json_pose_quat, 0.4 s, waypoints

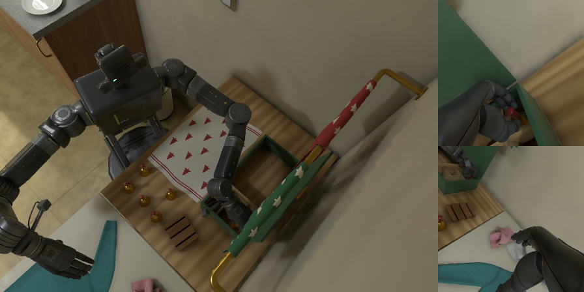R 520 -381 1062, 0 0 -100, 85 52 0, 96, tips 15 -12 123, 21 106 124, 4 106 125, -13 107 122, -28 104 102. L 698 148 839, 15 4 -99, -95 -26 -15, 16, tips 15 -30 124, 23 -64 126, 6 -60 125, -10 -42 57, -22 -42 53. Base. Camera 784 -98 2052, -32 28 -91, 54 84 7
{"right": {"position": [0.520, -0.381, 1.062], "rotation": [0.000, 0.490, 0.872, 0.000], "gripper": 0.096, "thumb": [0.015, -0.012, 0.123], "index": [0.021, 0.106, 0.124], "middle": [0.004, 0.106, 0.125], "ring": [-0.013, 0.107, 0.122], "little": [-0.028, 0.104, 0.102]}, "left": {"position": [0.698, 0.148, 0.839], "rotation": [0.060, -0.793, 0.604, -0.047], "gripper": 0.016, "thumb": [0.015, -0.030, 0.124], "index": [0.023, -0.064, 0.126], "middle": [0.006, -0.060, 0.125], "ring": [-0.010, -0.042, 0.057], "little": [-0.022, -0.042, 0.053]}, "base": [0.000, 0.000, 0.000]}

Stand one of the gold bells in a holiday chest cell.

{"right": {"rotation": [0.000, 0.490, 0.872, 0.001]}, "left": {"position": [0.698, 0.148, 0.851], "gripper": 0.020, "thumb": [0.015, -0.029, 0.124], "index": [0.024, -0.064, 0.126], "middle": [0.007, -0.065, 0.125], "ring": [-0.010, -0.039, 0.064], "little": [-0.021, -0.040, 0.058]}}
